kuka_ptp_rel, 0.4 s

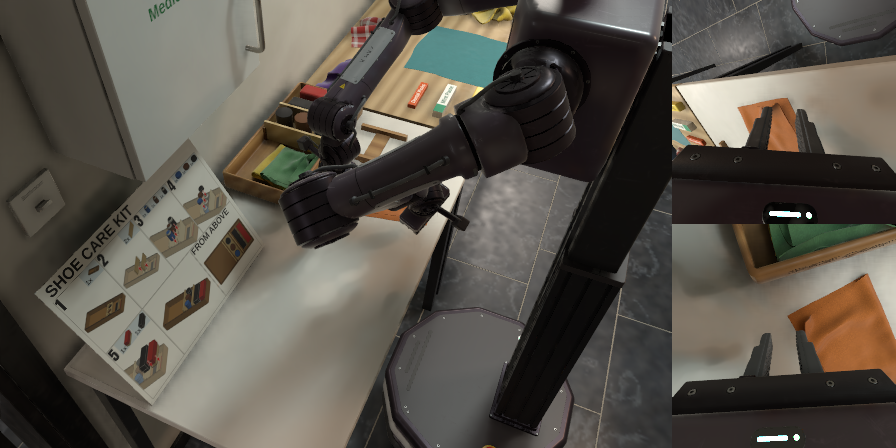R joints 71 -3 -112 68 -69 -25 -4, 457 21 811, 22 -16 -96, -21 -97 11, 28. L joints 62 32 -125 115 -15 -31 125, 234 -25 814, 4 -50 -86, 34 82 -46, 28. Torso joints 821. Base. Camera 51 874 1781, 27 -61 -74, -91 -41 0

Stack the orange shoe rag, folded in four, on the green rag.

R: PTP_REL {A1 0.78, A2 -0.48, A3 0.80, A4 0.72, A5 -1.49, A6 0.23, A7 1.12}
L: PTP_REL {A1 1.11, A2 1.87, A3 0.25, A4 2.44, A5 -1.04, A6 -0.34, A7 0.24}
